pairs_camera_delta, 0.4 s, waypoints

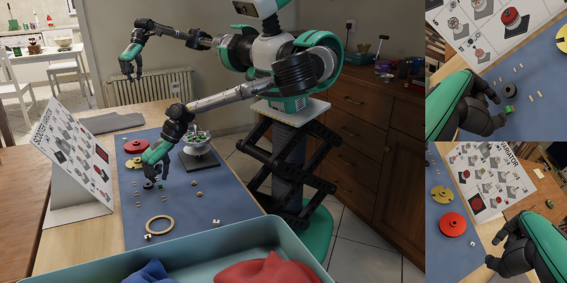R -317 -258 1321, 7 90 43, -60 38 -71, 9, tips 15 30 124, 15 64 126, 6 44 75, -10 40 66, -21 39 60. L -167 112 1004, 12 89 44, 93 -25 26, 7, tips 15 -31 124, 15 -63 125, 7 -43 74, -10 -40 66, -22 -39 60. Base. Camera 572, -6 -90 -43

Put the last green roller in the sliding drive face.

R: position x=+1 y=+0 z=+1 rotation rx=+0.0 ry=+0.1 rz=+0.1 thumb thumb_x=+0 thumb_y=+0 thumb_z=+0 index index_x=+0 index_y=+0 index_z=+0 middle middle_x=+0 middle_y=+0 middle_z=+0 ring ring_x=+0 ring_y=+0 ring_z=+0 little little_x=+0 little_y=+0 little_z=+0 | L: position x=+0 y=+23 z=+10 rotation rx=-0.1 ry=-1.5 rz=-0.7 grip=-1 thumb thumb_x=+0 thumb_y=+0 thumb_z=+0 index index_x=+0 index_y=+0 index_z=+0 middle middle_x=+0 middle_y=+0 middle_z=+0 ring ring_x=+0 ring_y=+0 ring_z=+0 little little_x=+0 little_y=+0 little_z=-1 | base forward=+0 left=+0 turn_left=+0.0
